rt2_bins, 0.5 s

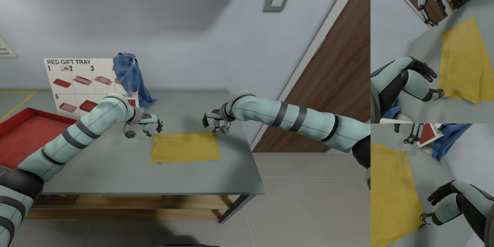R 566 -102 875, 0 0 -100, 77 63 0, 30, tips 12 18 105, 17 61 105, 4 60 105. L 551 130 863, 0 0 -100, -64 77 0, 28, tips 13 -20 104, 18 -60 105, 3 -60 105. Base. Head 0 36. Camera 178 0 1315, 68 0 -73, 0 -100 0

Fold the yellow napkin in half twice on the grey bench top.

0 128 128 128 128 128 128 159 128 128 128 128 128 128 128 128 128 119 126 112 128 128 58 164 128 128 128 128 128 128 128 128 128 128 128 128 128 128
